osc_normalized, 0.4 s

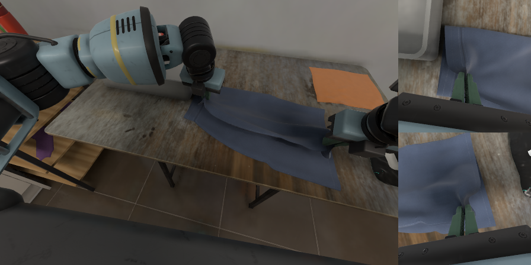R 468 -279 859, 37 -7 -93, -19 -98 0, 5. L 616 48 837, 37 -8 -93, -22 -98 0, 4. Base. Head 9 54. Camera 222 11 1176, 58 9 -81, 15 -99 0

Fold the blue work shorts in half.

[-0.089, 0.017, -0.124, 0.000, -0.002, -0.014, 0.94, -0.044, 0.014, -0.067, -0.002, -0.001, -0.011, 0.94, 0.000, 0.000, 0.000, 0.000, 0.000]
